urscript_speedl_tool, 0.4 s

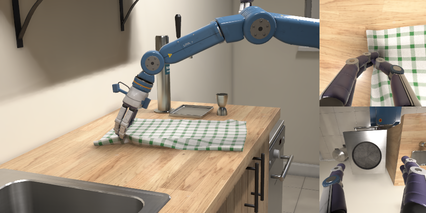R 374 114 1960, 0 100 0, -41 0 -91, 126, tips 0 -75 146, 12 74 147, -12 74 147. L -132 388 1293, -45 89 -5, 29 19 94, 0, tips 0 4 146, 12 6 143, -12 -5 147. Camera 1340, -1 23 97, 100 4 0

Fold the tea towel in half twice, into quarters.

speedl(in_tool([0.000, 0.000, 0.000, 0.00, 0.00, 0.00]), a=5) # right
rq_move(0) # right
set_thumb([0.000, 0.000, 0.000]) # right
set_index([0.000, 0.000, 0.000]) # right
set_middle([0.000, 0.000, 0.000]) # right
speedl(in_tool([-0.013, -0.007, 0.028, 0.02, 0.03, -0.11]), a=5) # left
rq_move(255) # left
set_thumb([0.000, 0.000, 0.000]) # left
set_index([0.000, 0.000, 0.000]) # left
set_middle([0.000, 0.000, 0.000]) # left
